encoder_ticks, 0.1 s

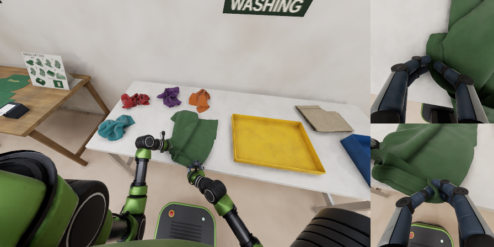R joints -39 -30 125 24 -41 85, 388 -5 40, 78 12 -61, 21 -97 9, 0, tips 0 -1 143, 12 7 148, -12 12 143. L joints 6 -9 118 39 -87 84, 487 195 21, 41 6 -91, 6 -100 -4, 8, tips 0 12 146, 12 -11 147, -12 -14 146. Torso joints 571. Base. Head 8 52. Camera 106 10 790, 61 9 -79, 14 -99 0
1602,1709,3473,2317,1582,3012,0,0,-1,143,12,7,148,-12,12,143,2116,1941,3387,2494,1053,3001,8,0,12,146,12,-11,147,-12,-14,146,571,0,0,2048,2139,2639

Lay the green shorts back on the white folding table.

1602,1709,3473,2317,1582,3012,0,0,25,126,12,-24,131,-12,0,138,2116,1941,3385,2494,1054,3000,0,0,6,146,12,-6,147,-12,-10,146,571,0,0,2048,2139,2639
